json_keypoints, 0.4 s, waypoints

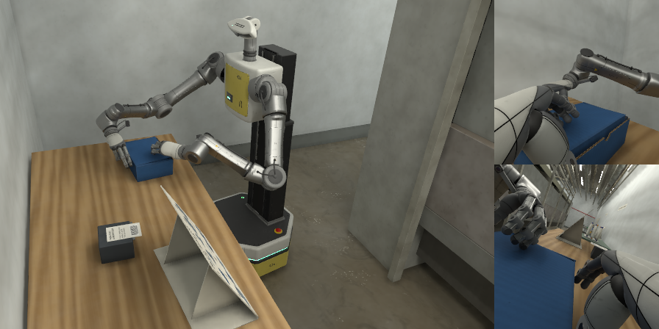R 696 1 50, -16 39 -91, 21 91 36, 79, tips 11 4 134, 25 99 136, 7 98 135, -11 44 71. L 529 58 93, -12 -74 -66, -80 46 -38, 86, tips 10 0 134, 25 -102 135, 6 -102 135, -11 -101 132. Base. Camera 1156 1636 1009, -49 -71 -50, -84 54 5
{"right": {"points": [714.8, -46.3, 159.0, 685.6, -43.8, 32.7, 706.5, 45.8, 68.1], "thumb": [10.9, 3.8, 133.8], "index": [25.4, 98.7, 135.7], "middle": [7.1, 98.4, 135.5], "ring": [-10.5, 43.7, 71.3]}, "left": {"points": [543.0, 147.4, 172.3, 486.1, 82.5, 73.5, 571.2, 33.7, 113.3], "thumb": [10.3, 0.0, 133.6], "index": [25.0, -101.9, 135.3], "middle": [6.5, -102.3, 135.2], "ring": [-11.5, -100.9, 131.6]}, "base": [0.0, 0.0, 0.000]}

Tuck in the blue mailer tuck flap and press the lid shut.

{"right": {"points": [715.0, -46.2, 158.9, 685.8, -43.7, 32.5, 706.6, 45.9, 67.9], "thumb": [11.3, 4.0, 133.8], "index": [26.1, 98.7, 135.7], "middle": [7.1, 97.9, 135.5], "ring": [-10.5, 43.7, 70.5]}, "left": {"points": [543.8, 147.2, 168.7, 486.5, 82.8, 69.8, 571.7, 33.8, 108.9], "thumb": [10.4, 0.8, 133.3], "index": [24.9, -102.0, 135.3], "middle": [6.4, -102.1, 135.3], "ring": [-12.5, -98.3, 132.4]}, "base": [0.0, -0.1, 0.000]}
